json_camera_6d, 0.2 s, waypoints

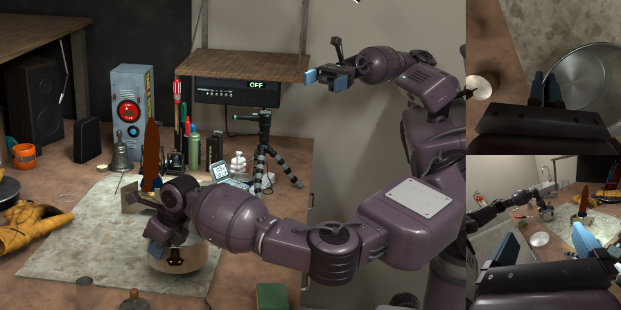R 260 -214 1733, -66 33 -67, -75 -26 61, 94. L -170 216 1356, -34 78 53, 55 -29 78, 8. Camera 805, 3 -93 -38
{"right": {"position": [0.260, -0.214, 1.733], "rotation": [-0.030, -0.908, -0.418, -0.747, -0.258, 0.613], "gripper": 0.094}, "left": {"position": [-0.170, 0.216, 1.356], "rotation": [-0.764, -0.559, 0.322, 0.546, -0.294, 0.785], "gripper": 0.008}}

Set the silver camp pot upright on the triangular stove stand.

{"right": {"position": [0.261, -0.213, 1.733], "rotation": [-0.031, -0.908, -0.418, -0.746, -0.257, 0.614], "gripper": 0.094}, "left": {"position": [-0.171, 0.175, 1.347], "rotation": [-0.767, -0.558, 0.317, 0.545, -0.305, 0.781], "gripper": 0.000}}
